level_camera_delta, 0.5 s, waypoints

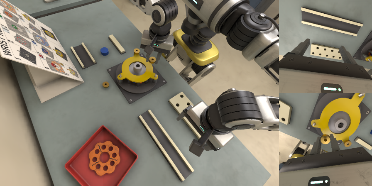R 93 446 390, 0 100 1, -98 0 22, 29. L 206 434 87, 0 100 0, -55 0 83, 99. Base. Camera 566, 7 89 45, 100 -8 0

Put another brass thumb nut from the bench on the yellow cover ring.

R521518452498443500471 L500500500500500500500 B500500500
